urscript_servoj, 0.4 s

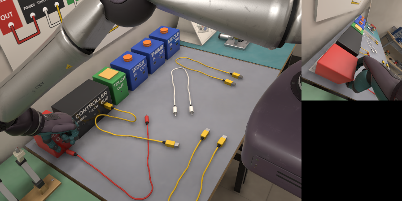R joints -24 83 31 47 119 -86 -33, 584 268 846, 2 2 -100, 4 -100 -2, 26, tips 15 27 124, 23 69 125, 6 67 125, -10 40 66, -22 39 59. Torso joints 788. Base. Camera 43 451 1394, 55 -54 -64, -75 -66 -8
servoj([-0.4273, 1.4481, 0.5445, 0.8243, 2.0812, -1.4953, -0.5715])
rq_move(187)
set_thumb([0.015, 0.027, 0.124])
set_index([0.023, 0.069, 0.125])
set_middle([0.006, 0.067, 0.125])
set_ring([-0.010, 0.040, 0.066])
set_little([-0.022, 0.039, 0.059])
set_torso([0.788])
set_base([0.000, 0.000, 0.0000])

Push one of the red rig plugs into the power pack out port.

servoj([-0.4028, 1.3814, 0.5534, 0.9826, 2.0825, -1.4631, -0.4915])
set_index([0.025, 0.068, 0.125])
set_middle([0.006, 0.066, 0.125])
set_little([-0.021, 0.039, 0.059])
set_base([0.000, 0.000, -0.0001])
